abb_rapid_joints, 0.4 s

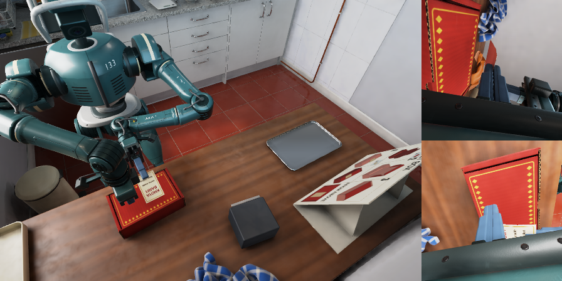R joints 112 6 -118 61 -58 80 -47, 556 -35 994, 0 0 -100, -100 -7 0, 0. L joints 74 20 -96 121 -6 -105 5, 493 29 989, 98 5 -21, 21 1 98, 0. Torso joints 357. Base. Camera 963 12 1637, -58 32 -75, 47 88 1
T_ROB_R: MoveAbsJ [112.3,5.6,-117.7,60.7,-57.7,80.5,-46.9], vmax, fine, tool0;
T_ROB_R: g_MoveTo 0.0;
T_ROB_L: MoveAbsJ [74.3,19.6,-96.2,121.1,-5.6,-105.1,5.3], vmax, fine, tool0;
T_ROB_L: g_MoveTo 0.3;
Set_torso [356.5];
Set_base [0.0,0.0,0.0];

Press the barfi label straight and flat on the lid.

T_ROB_R: MoveAbsJ [110.9,1.9,-117.1,56.3,-57.6,81.4,-47.1], vmax, fine, tool0;
T_ROB_L: MoveAbsJ [72.5,11.5,-96.1,114.0,-6.6,-106.9,5.3], vmax, fine, tool0;
T_ROB_L: g_MoveTo 0.1;
Set_base [0.0,0.3,0.0];
